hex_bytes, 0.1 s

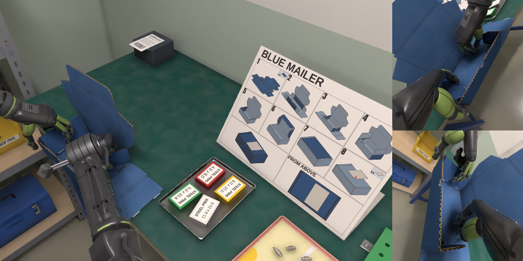R -250 690 596, 17 97 17, -36 -9 93, 0, tips 5 38 123, 21 39 121, 7 51 124, -10 44 56, -22 42 51. L -410 663 656, 0 100 3, -93 1 -36, 73, tips 15 -5 124, 23 -89 125, 7 -95 125, -10 -40 66, -21 -39 60. Base. Camera 1506, 0 69 73, 100 0 0

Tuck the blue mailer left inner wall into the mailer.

800800800800800800FFF8008008008008008008008008008008008008008008007D57F57FF8067FE8DA5028007F28008008008008058357FF800800800800800800800800800
